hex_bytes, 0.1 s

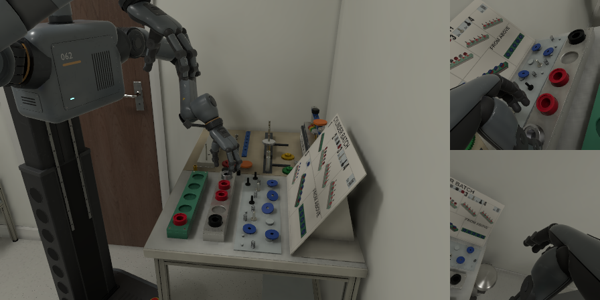R -119 156 731, 0 100 0, 89 0 -45, 96, tips 17 -13 122, 29 106 123, 6 107 125, -18 107 121. L -4 560 1037, 0 100 0, -75 0 66, 55, tips 16 -11 124, 27 -83 125, 6 -83 125, -13 -40 67. Base. Camera 645, 0 43 90, 100 0 0

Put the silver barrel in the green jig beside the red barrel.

8008008008008008000008008008008008008008008008008008008007C08138028008008006B9800800800800800800800800800800800800800800800
